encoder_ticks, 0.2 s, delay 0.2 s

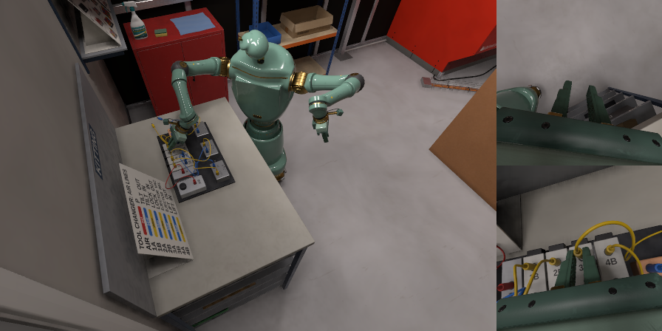R joints 133 28 -129 81 -128 86 -105, 702 -311 943, 44 -47 -76, -73 -68 0, 12. L joints 167 62 -137 107 150 -137 -1, 455 448 1038, -5 39 -92, 99 11 -1, 26. Torso joints 193. Base. Camera 1438 386 2020, -56 -20 -80, -33 94 0
3556,2368,577,2965,589,3032,848,12,3948,2753,485,3265,3760,489,2035,26,193,0,0,2048

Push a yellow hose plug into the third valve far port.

3545,2372,570,2986,560,3021,890,0,3948,2753,485,3265,3760,489,2035,26,193,0,0,2048
